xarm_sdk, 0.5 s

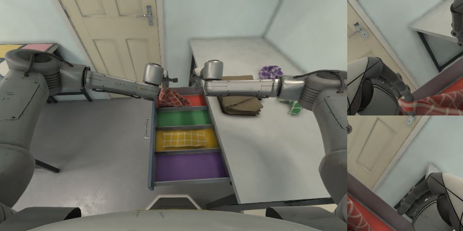R 751 -129 881, 17 2 -99, 97 15 17, 35, tips 14 24 134, 25 70 135, 6 80 135, -11 89 132. L 724 44 887, 17 -8 -98, -98 3 -17, 25, tips 16 -35 135, 25 -64 135, 6 -87 136, -12 -100 132. Base. Head 0 52. Camera 132 0 1374, 62 0 -79, 0 -100 0
right.set_servo_cartesian([750.7, -129.4, 880.9, 170.1, 0.1, 98.5])
right.set_gripper_position(283)
right.move_thumb(14.2, 24.4, 134.3)
right.move_index(25.2, 69.9, 135.1)
right.move_middle(6.4, 80.4, 135.1)
right.move_ring(-10.9, 89.1, 131.7)
left.set_servo_cartesian([724.0, 43.9, 886.7, -170.0, -4.2, -92.3])
left.set_gripper_position(202)
left.move_thumb(15.9, -34.5, 134.8)
left.move_index(25.1, -64.0, 135.3)
left.move_middle(6.4, -86.6, 135.6)
left.move_ring(-11.8, -99.8, 131.8)
base.move(0.0, 0.0, 0.0)
head.move(-0.1, 51.6)

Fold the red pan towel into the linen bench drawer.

right.set_servo_cartesian([744.1, -113.2, 860.0, 171.6, -10.5, 97.6])
right.set_gripper_position(346)
right.move_thumb(14.3, 21.8, 133.5)
right.move_index(25.2, 79.4, 135.1)
right.move_middle(6.4, 79.6, 135.1)
right.move_ring(-10.9, 81.3, 131.6)
left.set_servo_cartesian([724.2, 44.1, 893.5, -170.0, -4.2, -92.3])
left.set_gripper_position(199)
left.move_thumb(16.0, -34.6, 134.8)
left.move_index(24.6, -64.1, 135.6)
left.move_middle(6.4, -86.1, 134.8)
left.move_ring(-11.8, -100.0, 131.8)
